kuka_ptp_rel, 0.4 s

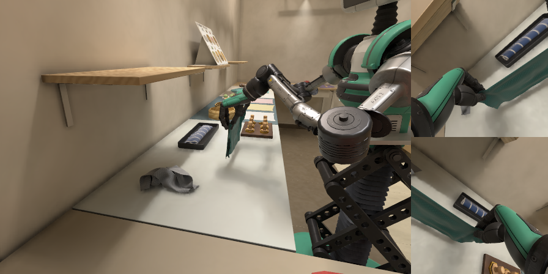R joints 44 40 -47 125 20 -92 58, 488 -118 167, 14 -1 -99, 99 -5 14, 0, tips 14 39 126, 19 52 126, 3 50 126, -12 47 122, -27 49 109. L joints 51 43 -52 121 28 -83 53, 504 101 170, 13 -2 -99, -98 12 -14, 0, tips 15 -38 126, 22 -52 126, 5 -50 127, -13 -47 122, -28 -49 109. Torso joints 280. Base. Camera 377 911 406, 25 -91 -33, -97 -26 0

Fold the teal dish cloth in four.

R: PTP_REL {A1 0.54, A2 -0.86, A3 -2.31, A4 -5.82, A5 -3.06, A6 6.29, A7 -0.02}
L: PTP_REL {A1 -0.83, A2 -1.65, A3 -1.18, A4 -5.64, A5 -3.72, A6 6.03, A7 -0.93}
